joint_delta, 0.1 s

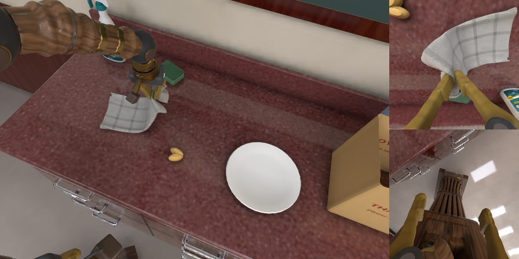R joints 154 2 58 113 -29 -57 71, 299 19 1143, 0 -1 -100, 0 -100 1, 100. L joints 128 9 -23 79 8 -40 35, 545 459 1008, 10 17 -98, -88 48 -1, 2. Torso joints 444. Camera 443 -20 1574, 25 47 -85, 92 -39 6

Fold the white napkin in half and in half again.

R500499500499500500500500 L544519483563488525473498
